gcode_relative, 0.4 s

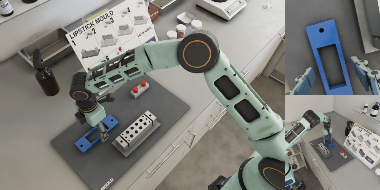R 559 255 944, 0 0 -100, -100 -7 0, 76. Base. Camera 118 411 1785, 43 -39 -81, -67 -75 0

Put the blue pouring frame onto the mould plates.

G91 G1 X-0.1 Y0.2 Z-7.0
